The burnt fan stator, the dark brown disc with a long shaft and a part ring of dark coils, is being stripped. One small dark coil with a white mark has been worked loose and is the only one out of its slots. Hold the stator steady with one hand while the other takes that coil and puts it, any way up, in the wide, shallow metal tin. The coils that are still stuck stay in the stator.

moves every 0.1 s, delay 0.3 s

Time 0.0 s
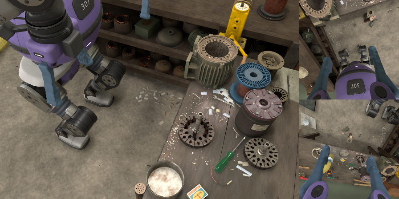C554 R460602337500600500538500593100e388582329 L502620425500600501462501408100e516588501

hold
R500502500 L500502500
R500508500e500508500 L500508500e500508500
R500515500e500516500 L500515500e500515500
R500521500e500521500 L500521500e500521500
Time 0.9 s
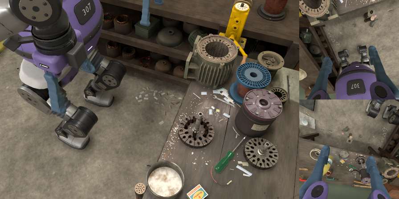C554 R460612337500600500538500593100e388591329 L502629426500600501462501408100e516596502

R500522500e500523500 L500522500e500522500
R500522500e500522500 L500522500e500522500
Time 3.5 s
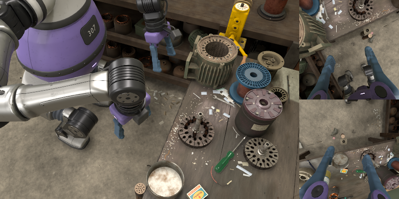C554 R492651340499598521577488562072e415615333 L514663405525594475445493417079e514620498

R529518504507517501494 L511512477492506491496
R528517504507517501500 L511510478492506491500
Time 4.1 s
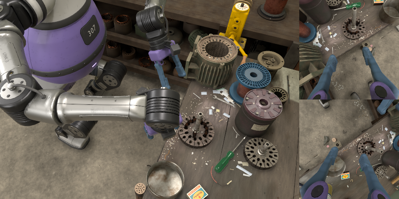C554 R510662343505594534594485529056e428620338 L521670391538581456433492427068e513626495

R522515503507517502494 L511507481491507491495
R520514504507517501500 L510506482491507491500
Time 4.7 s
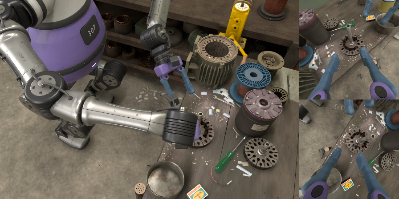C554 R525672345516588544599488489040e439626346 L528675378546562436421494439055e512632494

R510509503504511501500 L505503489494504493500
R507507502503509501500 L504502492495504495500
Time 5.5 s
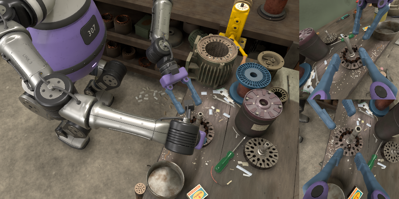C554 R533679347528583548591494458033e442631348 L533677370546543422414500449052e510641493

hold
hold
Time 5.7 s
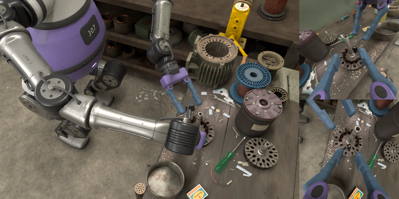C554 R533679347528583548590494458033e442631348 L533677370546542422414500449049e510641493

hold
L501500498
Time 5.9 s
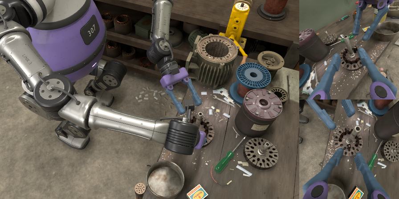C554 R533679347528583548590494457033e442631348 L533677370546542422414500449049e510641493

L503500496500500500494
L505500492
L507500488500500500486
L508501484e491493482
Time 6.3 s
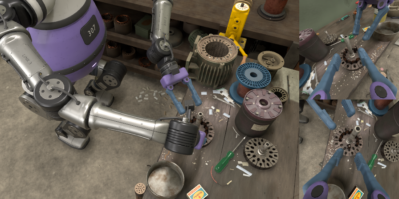C554 R533679347528583548590494457033e442631348 L533677370546542422414500449049e510641492

L510501483500500499480e489493480
L509500484e488496481
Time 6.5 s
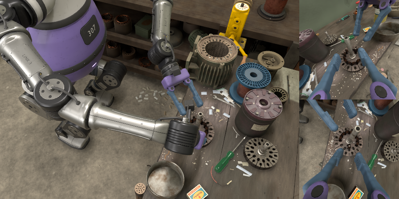C554 R533679347528583547590494457033e442631348 L534677367546542422414500449049e508641489

L508500486500499500488e487498483
L506500490e489501487
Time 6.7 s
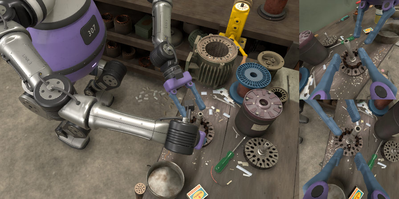C554 R533679347528583547590494457033e442631348 L536677364546542422414500449047e505639485

L503500494
L502500497
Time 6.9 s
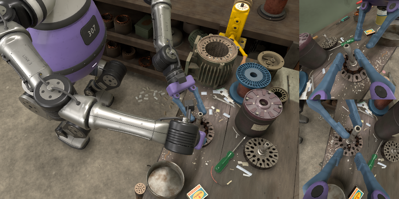C554 R533679347528583547590494457033e442631348 L538677361546542422414501449029e504639483

hold
hold
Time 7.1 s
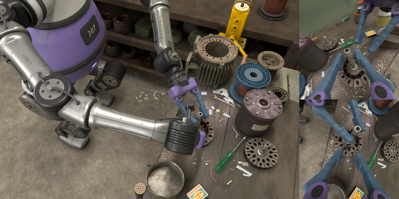C554 R533679347528583547590494457033e442631348 L539677358547542422414501448027e501639479

L500500500500500500493
hold
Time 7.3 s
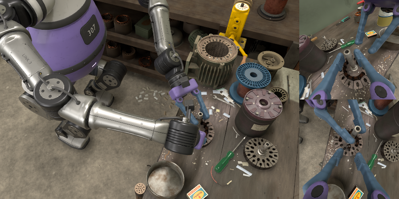C554 R533679347528583547590494457033e442631348 L540677358547542422414500448027e500639478

hold
L499500500
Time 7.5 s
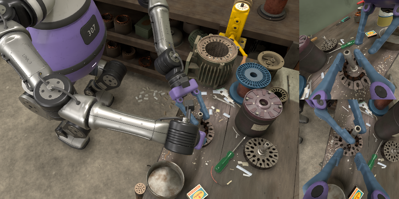C554 R533679347528583548590494457033e442631348 L540677358547542422414500448027e500639478

L499500500500500500495
hold
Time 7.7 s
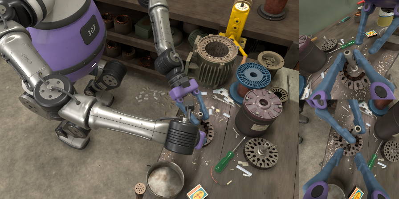C554 R533679347528583548590494457033e442631348 L540677358547542422414500448020e500639478

hold
L501500501500500500493
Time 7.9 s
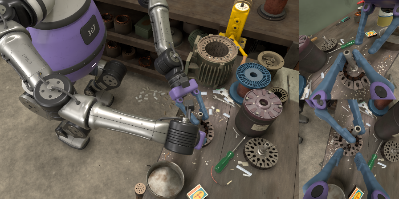C554 R533679347528583548590494457033e442631348 L540677358547542422414500448016e500639478

hold
hold
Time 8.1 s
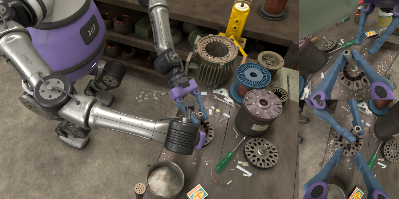C554 R533679347528583548590494457033e442631348 L539677358547542422414500448015e500639478

hold
hold
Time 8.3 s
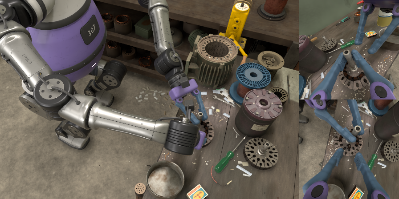C554 R533679347528583548590494457033e442631348 L539677358547542422414500448014e500639478

hold
R501501501
R502503502500499500500
R502506504
R503508506500498500497
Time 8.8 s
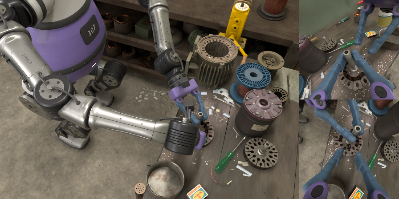C554 R533679347528583548590494457033e442631348 L539677358547542422414500448014e500639478

R504512507500497500500
R505514509499497500496 L501500501
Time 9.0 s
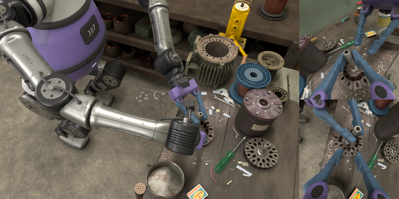C554 R533680348528583548591494458033e443631349 L539677358547542422414500449014e500639478

R505515509499497500500
R504514508500497500500
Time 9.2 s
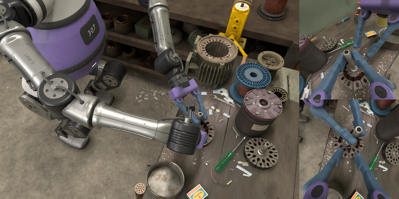C554 R534682349527583548591494460033e444632350 L539677358547542422414500449014e500639478

R504513508500498500500
R503511506500498500500
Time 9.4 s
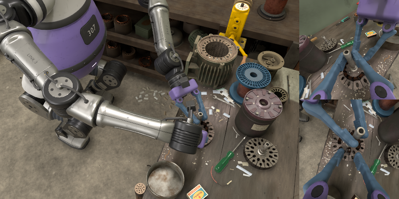C554 R535685351526584548592494462029e445633352 L539677358547542422414500449014e500639478

R502507504
R501504502
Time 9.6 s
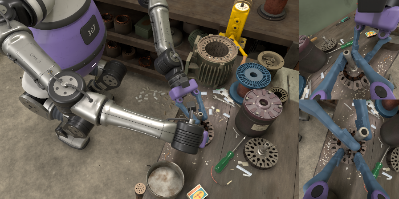C554 R536689353524584549593494464029e447635354 L539677358547542422414500449014e500639478

R501502501
hold
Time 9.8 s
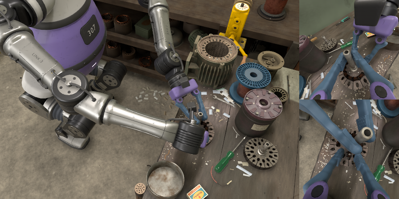C554 R536691354524584550594494465029e449636356 L539677358547542422414500449014e500639478

hold
hold
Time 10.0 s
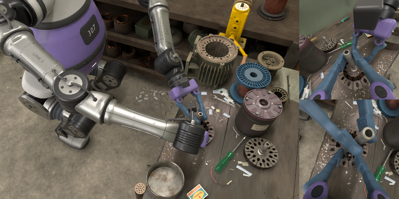C554 R536692354524584550594494465029e449636356 L539677358547542422414500449014e500639478

R499500500500500500490
hold
R499500500
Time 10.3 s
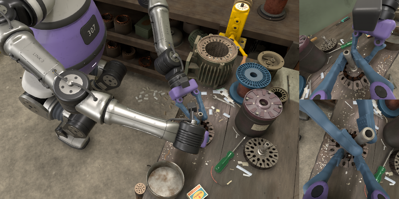C554 R537692355524584550594494465029e450636356 L539677358547542422414500449014e500639478

hold
hold
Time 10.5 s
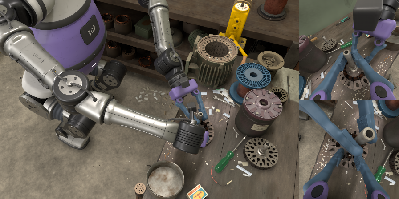C554 R536692355524584550594494465029e449636356 L539677358547542422414500449014e500639478

hold
R500500500500499500493
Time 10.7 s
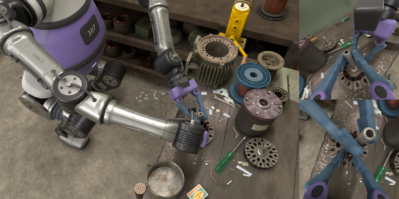C554 R536692355524584550594494465019e449637356 L539677358547542422414500449014e500639478

hold
hold
hold
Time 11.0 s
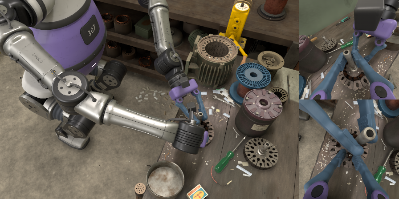C554 R536692355524584550594494465014e449637356 L539677358547542422414500449014e500639478

R500500500500500500495
hold
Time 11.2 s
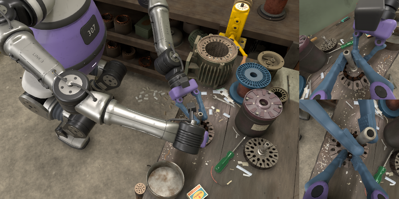C554 R536692355523584550594494466012e449636356 L539677358547542422414500449014e500639478

hold
hold
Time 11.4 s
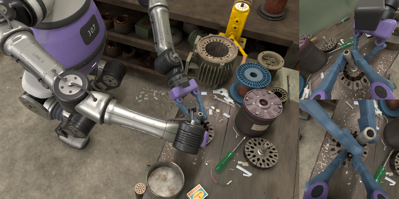C554 R536692355523584550594494466009e449636356 L539677358547542422414500449014e500639478

hold
hold
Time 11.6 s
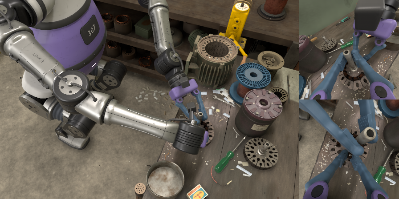C554 R536692355523584550594494466008e449636356 L539677358547542422414500449014e500639478

R500499499
R500498498
R499495497
R497493496
R496491493500502500500
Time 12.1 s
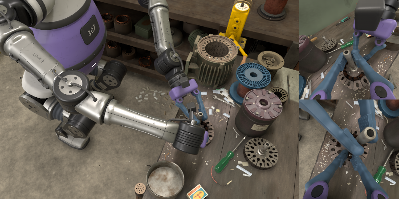C554 R536692354523584550594494466008e449636356 L539677358547542422414500449014e500639478

R495489491500503500500
R493487487500506500500
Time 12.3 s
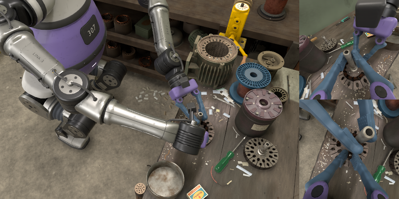C554 R536690353523584550594494466008e449636355 L539677358547542422414500449014e500639478

R491486485500509500500
R489485481500512500500
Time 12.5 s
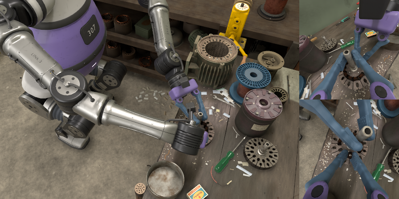C554 R535689352524584550593494465008e448635354 L539677358547542422414500449014e500639478

R487485477500513500500e472489478
R484485475500515500500e469491478
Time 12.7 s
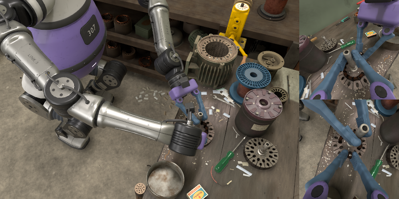C554 R534686350526584548592494461008e445634351 L539677358547542422414500449014e500639478

R482486474500516500500e467493479
R481490473501516500500
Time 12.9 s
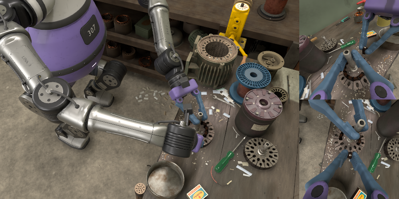C554 R531683346530584546588494453008e439633346 L539677358547542422414500449014e500639478

R482493473501516500500
R483496474500516500500
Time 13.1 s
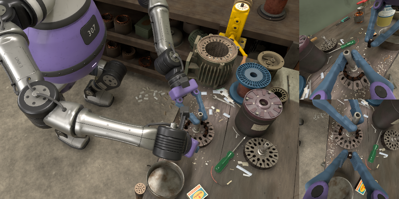C554 R528679340535584542582494443008e432631341 L539677358547542422414500449014e500639478

R484500476500516500500
R485505479500516500500
